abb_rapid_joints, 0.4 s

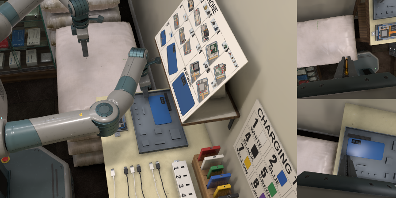R joints 87 0 -91 64 -101 84 -116, 721 81 31, 16 0 -99, 2 -100 0, 2. L joints 87 58 -72 128 98 -103 70, 470 292 141, 0 0 -100, 0 -100 0, 10. Torso joints 631. Base. Camera 474 -846 1219, 17 59 -79, 98 -21 5
T_ROB_R: MoveAbsJ [87.0,0.4,-90.9,64.4,-100.9,83.7,-116.2], vmax, fine, tool0;
T_ROB_R: g_MoveTo 2.4;
T_ROB_L: MoveAbsJ [86.6,58.0,-71.9,127.5,97.7,-103.1,70.2], vmax, fine, tool0;
T_ROB_L: g_MoveTo 10.3;
Set_torso [630.6];
Set_base [0.0,0.0,0.0];

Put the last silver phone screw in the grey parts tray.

T_ROB_R: MoveAbsJ [86.4,0.0,-91.5,64.0,-102.1,82.7,-114.2], vmax, fine, tool0;
T_ROB_R: g_MoveTo 5.8;
T_ROB_L: g_MoveTo 0.0;
Set_base [0.1,0.0,0.0];
